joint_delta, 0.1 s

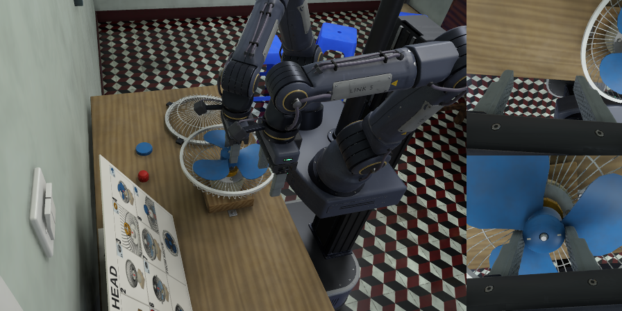R joints -49 41 -3 91 -14 64 57, 372 94 968, 1 0 -100, -5 -100 0, 46. L joints 3 -3 4 101 -20 82 4, 354 294 1081, 0 0 -100, -1 -100 0, 69. Torso joints 480. Base. Camera 623 794 1678, -25 -67 -70, -96 27 9

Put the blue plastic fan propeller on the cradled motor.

R501504499505498490501481 B500500500
